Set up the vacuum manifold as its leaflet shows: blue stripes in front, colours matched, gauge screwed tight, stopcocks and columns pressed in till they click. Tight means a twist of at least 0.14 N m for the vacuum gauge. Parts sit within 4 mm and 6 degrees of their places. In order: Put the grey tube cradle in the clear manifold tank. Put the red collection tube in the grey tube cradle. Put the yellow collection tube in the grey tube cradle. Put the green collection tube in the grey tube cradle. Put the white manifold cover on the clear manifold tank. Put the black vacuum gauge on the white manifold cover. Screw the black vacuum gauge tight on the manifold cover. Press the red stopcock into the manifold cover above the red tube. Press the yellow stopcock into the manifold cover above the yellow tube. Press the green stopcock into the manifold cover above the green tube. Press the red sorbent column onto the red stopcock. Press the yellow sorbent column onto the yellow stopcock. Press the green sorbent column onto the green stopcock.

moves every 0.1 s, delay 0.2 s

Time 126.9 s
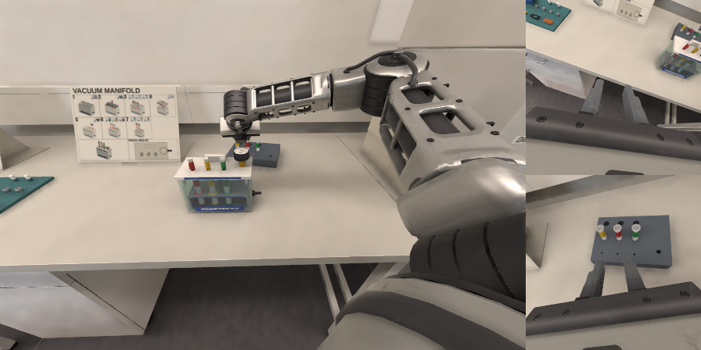C536 R483567395494566574600500509030e554513333 L399535262487562578599500517032e391531156 E465536

R503525528501500500500e487512504
R501517519
R499509509
hold
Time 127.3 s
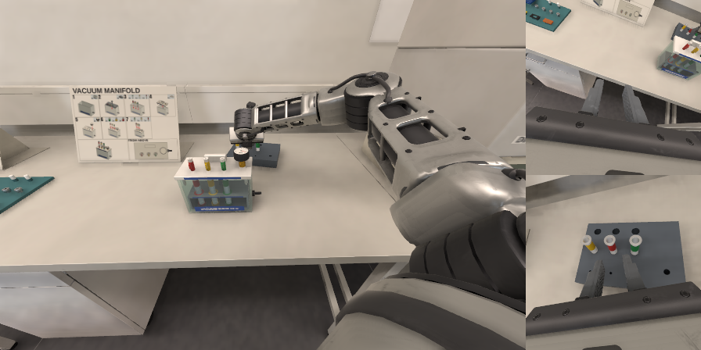C536 R485578410494565575600499508030e550521335 L399535262487562578599500517032e391531156 E465536

hold
hold
hold
R499503508501501501500
R499506516
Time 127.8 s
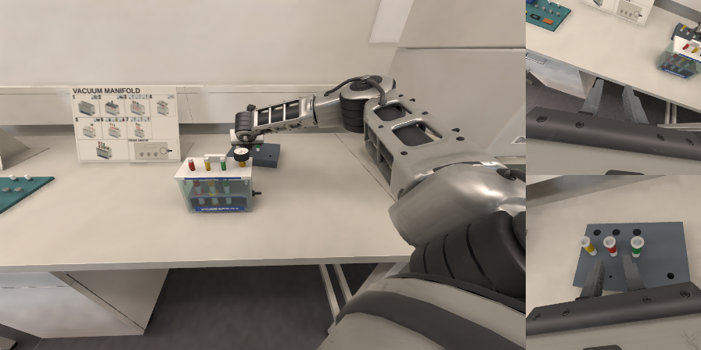C536 R485580411494565576600499509030e548522336 L399535262487562577599500517032e391531156 E465536

R498510519
R499512518
R498512515
R499510512
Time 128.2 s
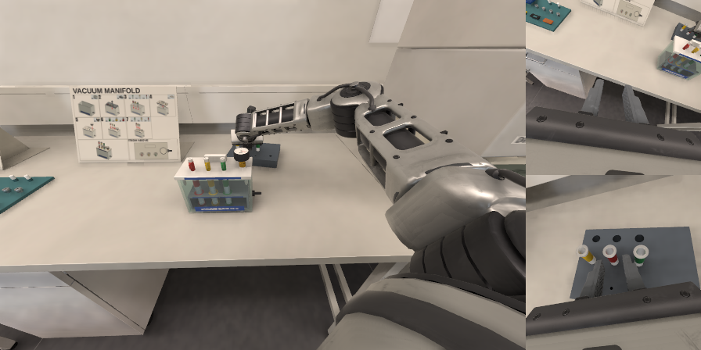C536 R484583417494565576600500508030e545525336 L399535262487562577599500517032e391531156 E465536

R499506506
R500502502
hold
hold
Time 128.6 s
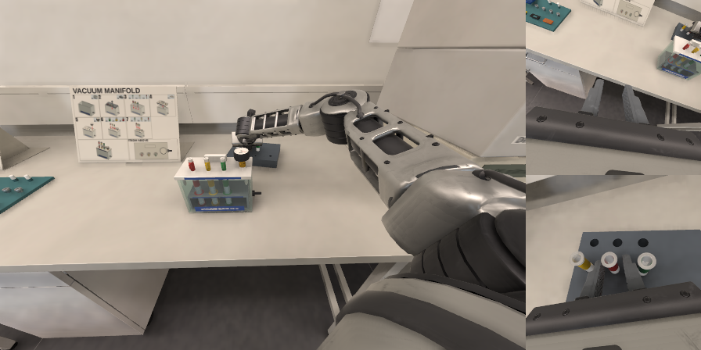C536 R484587422494565576600500508030e541528337 L399535262487562578599500517032e391531156 E465536

R500500500500500500470
hold
hold
hold
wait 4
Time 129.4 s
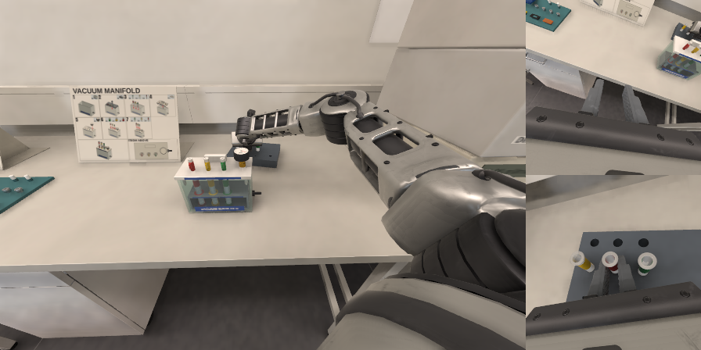C536 R484587422494565576600500508014e540529337 L399535262487562578599500517032e391531156 E465536

hold
hold
R500490500
R500480500
R500471498
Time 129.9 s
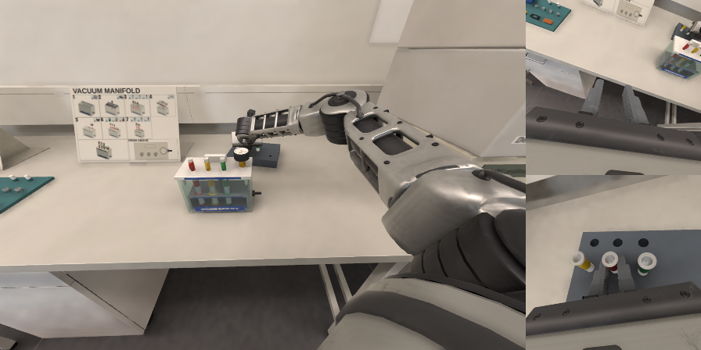C536 R484586422494565576600500508014e541528337 L399535262487562577599500517032e391531156 E465536

R498468493
R493468482500499500500e510479496
R488469470500497500500e510477496
R487470463500497500500
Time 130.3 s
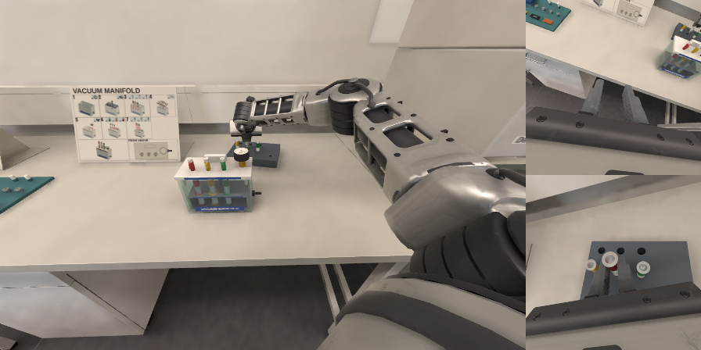C536 R483574419494564576600500508014e543523336 L399535262487562577599500517032e391531156 E465536

R486471460500497500500
R484473459500497500500
R484474458500497500500
R483475457
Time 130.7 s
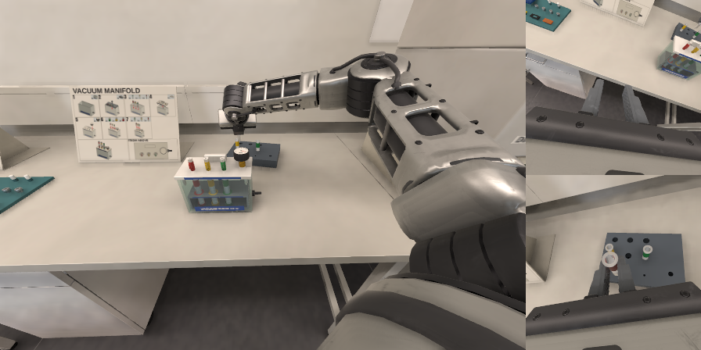C536 R477561403490564576599501513014e548514334 L399535262487562578599500517032e391531156 E465536

R483476457499498499500e495480493
R482478456499498499500
R482480455500498500500
R482482454500498500500
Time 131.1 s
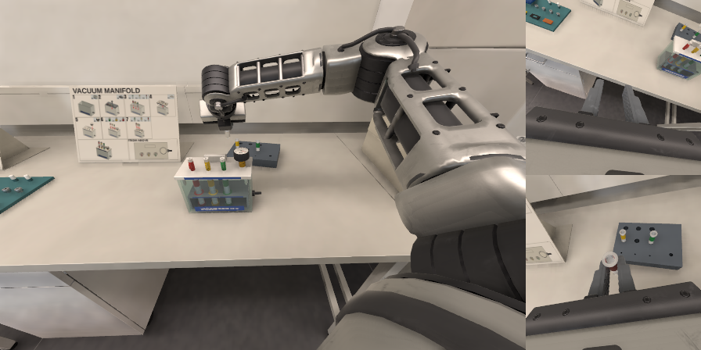C536 R470550385487564576599500516014e548507332 L399535262487562577599500517032e391531156 E465536

R482484454499498500500
R481486453499498500500
R481490453500498500500e480484491
R483493456500497500500e480485490
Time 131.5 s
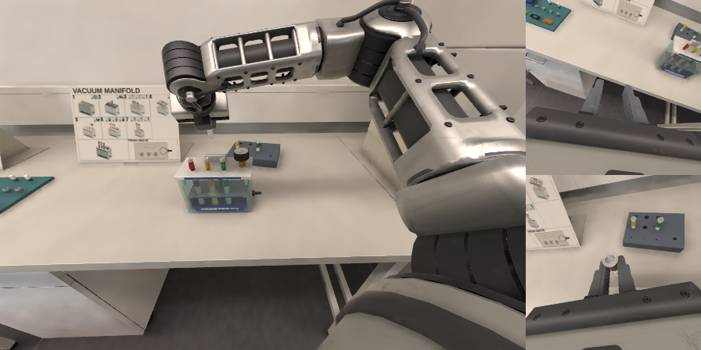C536 R462543365485565575598500519014e543500329 L399535262487562577599500517032e391531156 E465536

R485497462
R490505475
R495511488
R498510497
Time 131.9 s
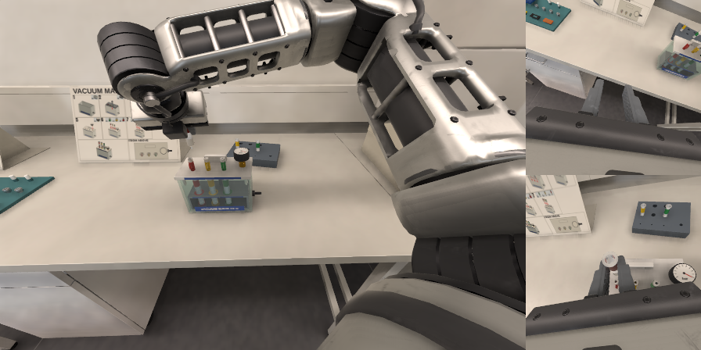C536 R455540347483564575597500522014e535495325 L399535262487562577599500517032e391531156 E465536

R500504499500499500500
hold
hold
hold
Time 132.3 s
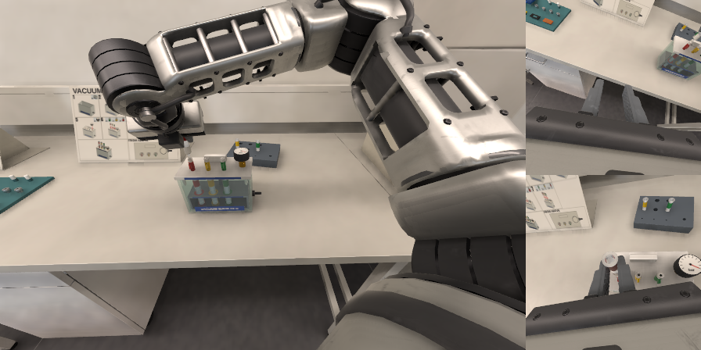C536 R454544345482564574597500523014e532496325 L399535262487562577599500517032e391531156 E465536

R499502501500500499500
R499505500
R500507500501500499500
R500507500
R500506500
